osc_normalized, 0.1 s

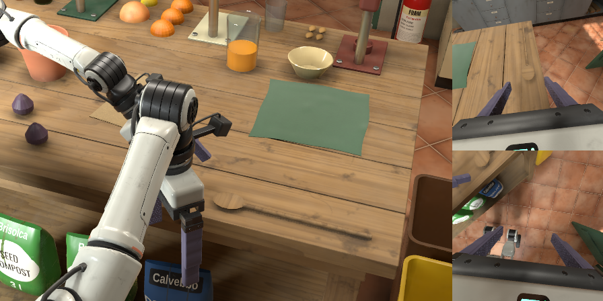R 432 -268 165, 0 0 -100, 0 -100 0, 128. L 592 -17 68, 49 -48 -72, -70 -71 0, 88. Camera 173 -894 886, 38 69 -62, 89 -46 4

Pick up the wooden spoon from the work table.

[0.000, 0.000, 0.000, 0.000, 0.000, 0.000, -1.00, 0.012, -0.008, -0.001, 0.000, 0.000, 0.000, -0.37]
